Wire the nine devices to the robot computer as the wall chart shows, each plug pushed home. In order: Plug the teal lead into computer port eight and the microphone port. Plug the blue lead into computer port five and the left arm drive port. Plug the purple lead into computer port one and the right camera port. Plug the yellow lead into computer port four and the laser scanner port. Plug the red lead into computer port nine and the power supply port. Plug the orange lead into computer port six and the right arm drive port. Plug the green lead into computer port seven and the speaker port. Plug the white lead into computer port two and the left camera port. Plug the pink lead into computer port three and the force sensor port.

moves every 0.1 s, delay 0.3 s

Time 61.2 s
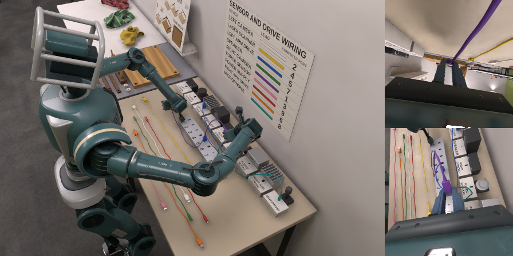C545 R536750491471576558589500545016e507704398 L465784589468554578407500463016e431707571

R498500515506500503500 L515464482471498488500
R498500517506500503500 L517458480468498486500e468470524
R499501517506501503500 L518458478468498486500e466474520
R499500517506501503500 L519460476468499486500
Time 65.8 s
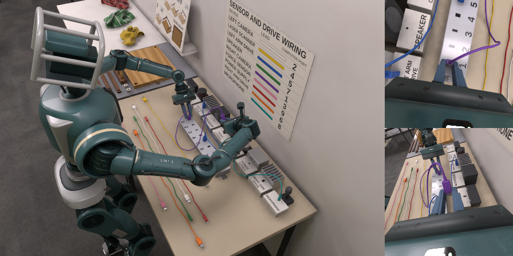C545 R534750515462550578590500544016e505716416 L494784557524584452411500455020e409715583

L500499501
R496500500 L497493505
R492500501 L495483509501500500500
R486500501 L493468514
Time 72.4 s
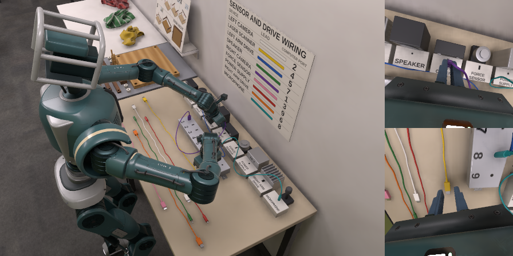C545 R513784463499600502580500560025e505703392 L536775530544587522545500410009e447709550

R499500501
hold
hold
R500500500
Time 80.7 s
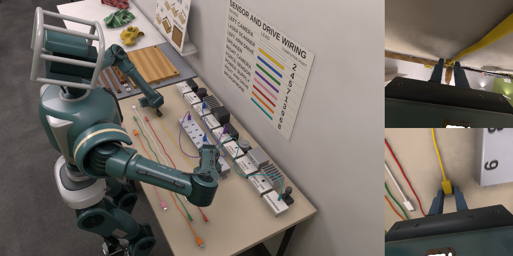C545 R514795459500600501588499548025e504708392 L430794607459553575412500452025e406710586

hold
R498503499
hold
hold
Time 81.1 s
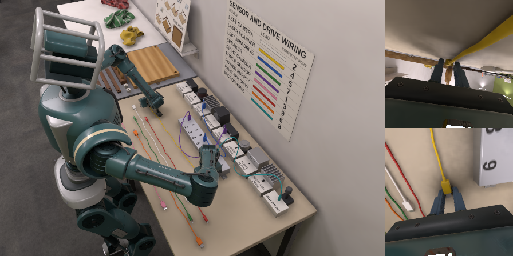C545 R515796459501600501588499548016e504708392 L430794607459553575412500452017e406710586

hold
R498492500 L500492499
R500479501500500502500 L502478498498500499500
R505461505503500502500 L509460496495500497500
R507450505506500503500 L516448492491500495500
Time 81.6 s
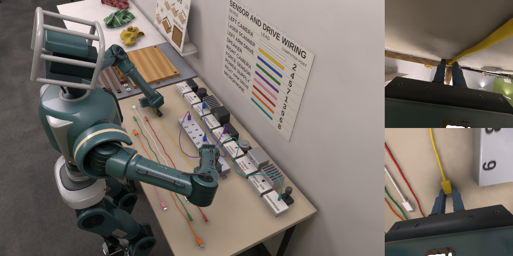C545 R514795459500600500588500548016e504708392 L430794607459553574412500452016e405710586

R511444506508501505500 L523442489486500493500e481463509
R514443506510501506500e496478484 L527441488484500492500
R518443507512500507500 L533441487482500492500
R522445506512500507500 L537445486482500492500
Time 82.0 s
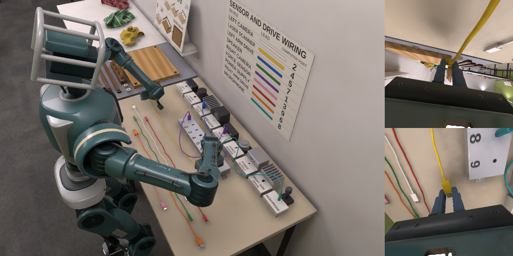C545 R516779461498600506588499548016e504701386 L435777605463562569412500453016e398698590

R529451505512500507500 L546452486482500491500
R535458505512501506500 L554461488483500491500
R542466505511501506500 L563470489483500491500
R546473505511500506500 L567478488484501492500
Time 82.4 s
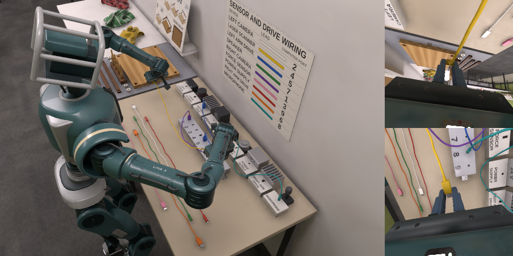C545 R524755463488597522588500548016e502694382 L449753599472582551412499453016e396687591

R546481508512500507500e508500523 L567485483483501491500
R542488511514501507500 L566491475482501490500e544499478
R531497518517501508500 L558502462481500489500
R517506524519501509500 L548510449480500488500
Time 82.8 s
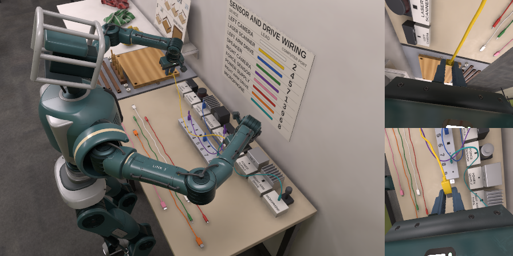C545 R544741466478589540588501547016e505694388 L479740593485595526411498454016e413684585

R504513526517502509500 L536520439478500488500
R496515524515502508500 L527525434478500488500e508523497
R492514521513501507500 L522528432478500489500e503524498
R492513518511500506500 L519528432479501489500e501526498
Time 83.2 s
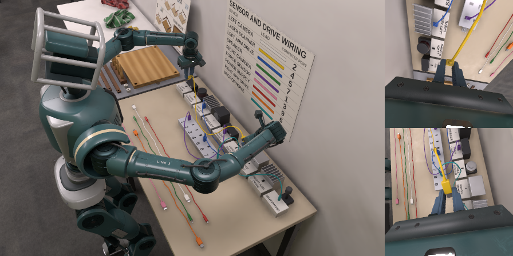C545 R552741473469576558588500547016e507701399 L498742577498600502411499455016e424689578

R493511517510500505500 L514533433479501489500
R494509514509501504500 L507537437481500490500
R495507511507501504500 L500545448484500492500
R496505509506500503500 L496549460488500494500
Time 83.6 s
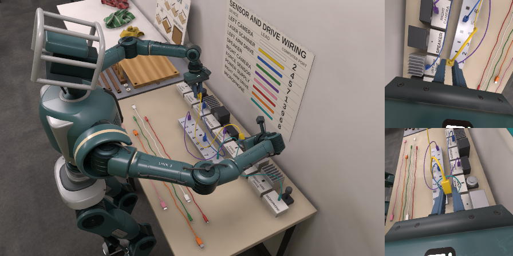C545 R549747482463560571589501546016e507708402 L508754546516593468410500456016e426700577

R498504507504500502500 L496544478e496526495
R499503505503500502500 L499533491498500499500e500515494
L500518498
R499501501 L499508499
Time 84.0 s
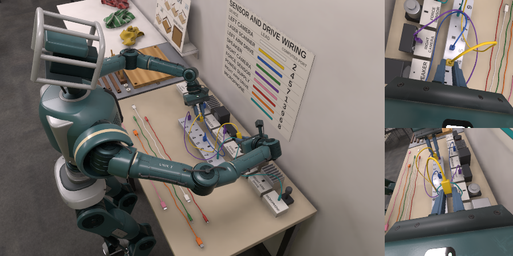C545 R548750486461552576589500546016e506712404 L508772529523585453410500456016e424714575

L500501500500500500500
hold
hold
hold
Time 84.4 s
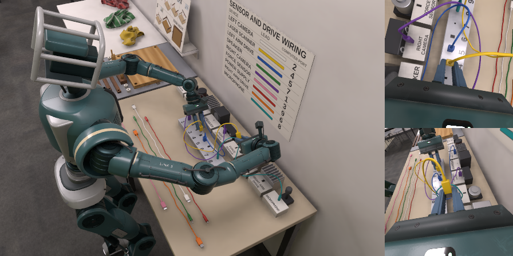C545 R547750487460550577589501546016e506713405 L508777528524585452410500456016e424716574

hold
hold
hold
hold
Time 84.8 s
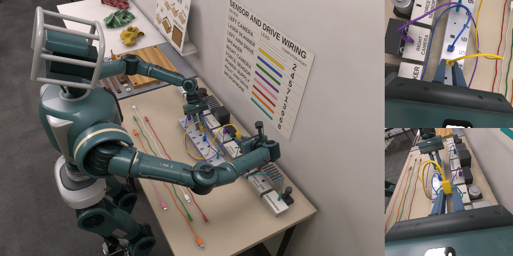C545 R547750487460550577589501546016e506713405 L508777528524585452410500456016e424716574

L499503501500499500500
L499505501
L499508500501499500500
L500509500
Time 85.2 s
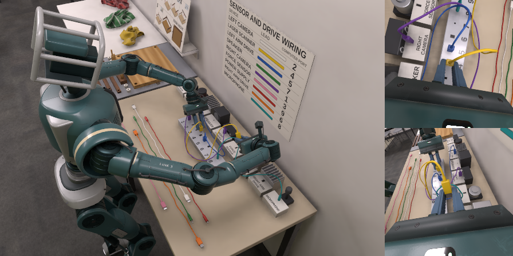C545 R547750487460550577589501546016e506713405 L508777529524585452410500456016e424716574

L500510500
L501509500
L501506499
L501505498
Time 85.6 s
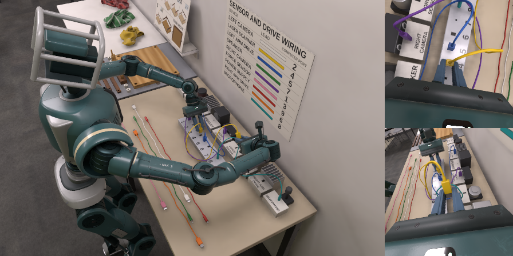C545 R547750487460550577589501546016e506713405 L508781529524585453411500455016e424717574

L499507501
L498511504
L498516505
L498518505
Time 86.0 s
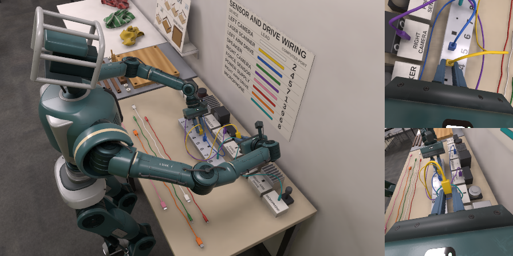C545 R547750487460550577589501546016e506713405 L508783528525585453411501455016e424719573

L498518503
L499513501
L499508501
L499504502
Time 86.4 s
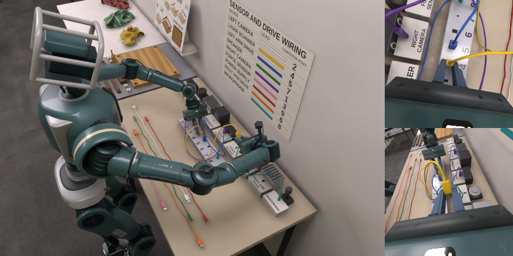C545 R547750487460550577589501546016e506713405 L508785528525584451411501455016e424721572

L499503502
hold
hold
hold
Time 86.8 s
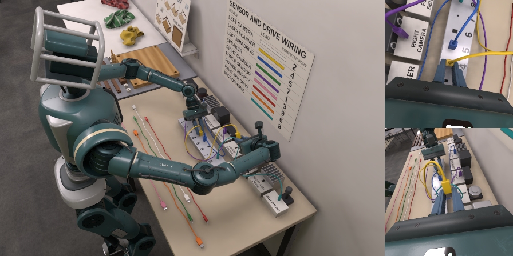C545 R547750487460550577589501546016e506713405 L508785528525584452411501455016e424720572

L500500500500500500500
hold
hold
hold
L500500500500500500510
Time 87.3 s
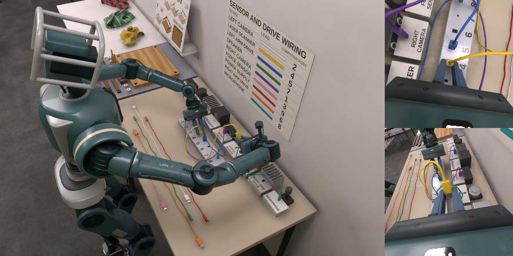C545 R547750487460550577589501546016e506713405 L508785528525584452411501455016e424720572

L500500500500500500509
hold
hold
hold
R496500504 L499492503501500501500
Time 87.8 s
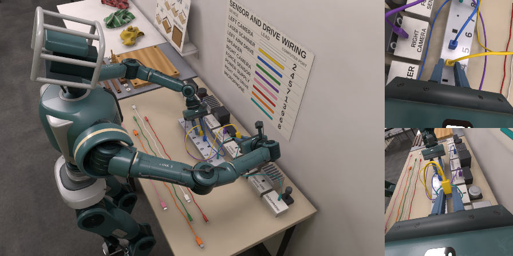C545 R547750487460550577589501546016e506713405 L508785528525584452411501455025e424720572

R490500509 L497482506501499501500
R482500515 L496469506498493501500
R475500520 L496461504495485502500
R472501522 L497461499492476503500
R472501522500501500500 L499467495489470505500e485486514
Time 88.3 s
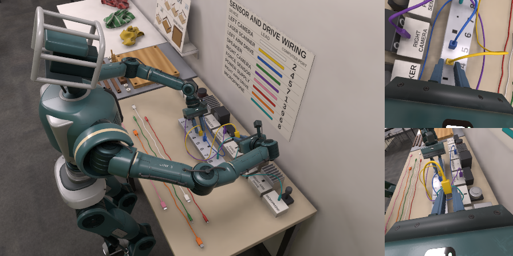C545 R545750489460550577589501546016e505713403 L507780530525585453411500454025e422717575

R473500523 L500474492488467505500e487486512
R474501523e500499500 L501476492488465505497e489487510
R477500523 L500476491487465505500e490489508
R479500524 L500476490487465505500e495489505
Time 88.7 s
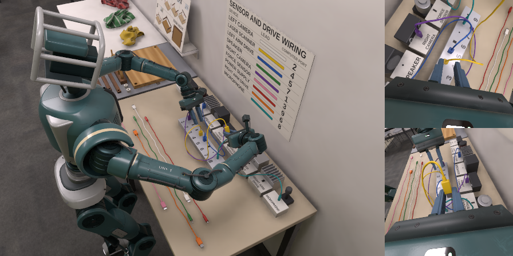C545 R533750499461550577589501545016e505715400 L506765529537580454434488426025e416711581

R481500525500500499500 L500477490487465505500
R483500525 L499478490487466505500
R486500525 L498478490487465505500
R487500525 L498478489487465505500
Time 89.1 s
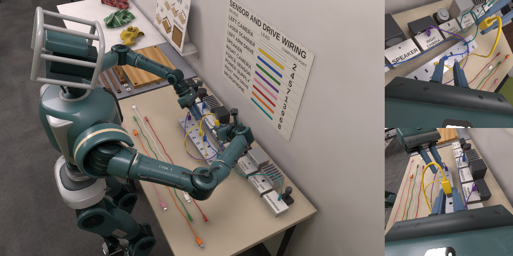C545 R523750510461550577589501545016e505715403 L506754524554576464483468407022e413707584

R490500521 L498483490489470505500
R493500515500501500500 L499487493492477503500
R496500508 L499492496495487502500
R498500503
